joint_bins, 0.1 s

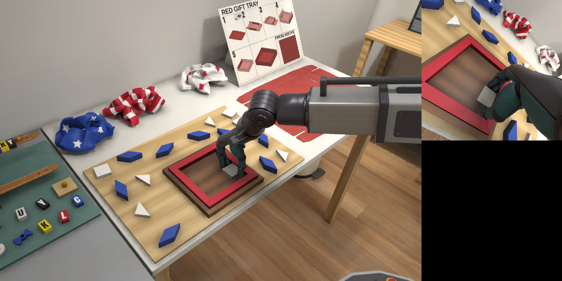R joints -41 76 113 -14 -56 36, 539 411 839, -22 -4 -97, 96 19 -23, 47, tips 14 16 123, 24 78 123, 6 77 123, -8 28 68, -18 30 59. Torso joints 701. Base. Camera -9 816 1492, 66 -40 -64, -49 -87 4

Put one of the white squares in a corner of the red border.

128 128 125 129 127 128 128 128 128 128 128 128 128 128 128 128 127 130 131 128 127 127 128 128 128 128
